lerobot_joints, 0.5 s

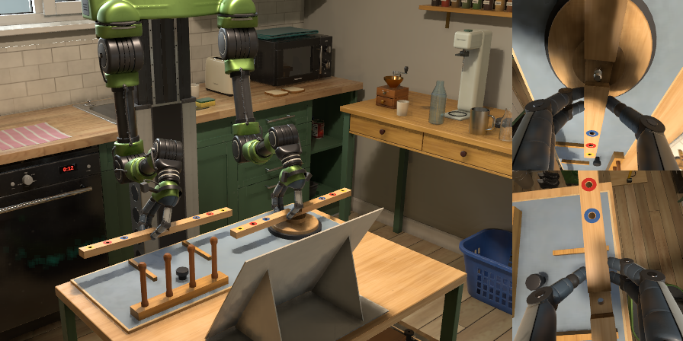R joints 3 -2 123 -17 -75 157, 503 -341 98, 5 -50 -87, -99 -11 0, 23, tips 0 -20 144, 12 20 146, -12 20 147. L joints -14 11 108 -3 -78 -156, 568 80 77, 0 -21 -98, 99 10 -2, 24, tips 0 18 145, 12 -23 145, -12 -23 146. Torso joints 634. Base. Camera 1964 -979 847, -78 53 -34, 56 83 0
{"right_j1.pos": 2.7, "right_j2.pos": -1.9, "right_j3.pos": 122.7, "right_j4.pos": -16.8, "right_j5.pos": -75.1, "right_j6.pos": 157.5, "right_grip.pos": 19, "right_thumb_x.pos": 0.0, "right_thumb_y.pos": -20.4, "right_thumb_z.pos": 144.0, "right_index_x.pos": 11.5, "right_index_y.pos": 20.0, "right_index_z.pos": 146.4, "right_middle_x.pos": -11.5, "right_middle_y.pos": 20.1, "right_middle_z.pos": 146.6, "left_j1.pos": -13.5, "left_j2.pos": 10.9, "left_j3.pos": 108.0, "left_j4.pos": -3.2, "left_j5.pos": -78.4, "left_j6.pos": -156.5, "left_grip.pos": 19, "left_thumb_x.pos": 0.0, "left_thumb_y.pos": 17.6, "left_thumb_z.pos": 144.6, "left_index_x.pos": 11.5, "left_index_y.pos": -23.0, "left_index_z.pos": 145.2, "left_middle_x.pos": -11.5, "left_middle_y.pos": -23.1, "left_middle_z.pos": 145.7, "t1.pos": 634.0, "forward.pos": 0.0, "left.pos": 0.0, "turn_left.pos": 0.0}

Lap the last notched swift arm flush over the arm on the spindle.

{"right_j1.pos": 3.0, "right_j2.pos": -2.0, "right_j3.pos": 123.3, "right_j4.pos": -15.9, "right_j5.pos": -75.1, "right_j6.pos": 157.4, "right_grip.pos": 7, "right_thumb_x.pos": 0.0, "right_thumb_y.pos": 7.6, "right_thumb_z.pos": 131.0, "right_index_x.pos": 11.5, "right_index_y.pos": -4.9, "right_index_z.pos": 135.5, "right_middle_x.pos": -11.5, "right_middle_y.pos": -4.8, "right_middle_z.pos": 135.6, "left_j1.pos": -13.6, "left_j2.pos": 10.7, "left_j3.pos": 107.6, "left_j4.pos": -3.3, "left_j5.pos": -77.9, "left_j6.pos": -156.4, "left_grip.pos": 7, "left_thumb_x.pos": 0.0, "left_thumb_y.pos": -4.9, "left_thumb_z.pos": 134.8, "left_index_x.pos": 11.5, "left_index_y.pos": -1.0, "left_index_z.pos": 135.6, "left_middle_x.pos": -11.5, "left_middle_y.pos": -2.2, "left_middle_z.pos": 138.3, "t1.pos": 634.1, "forward.pos": 0.0, "left.pos": 0.0, "turn_left.pos": 0.0}
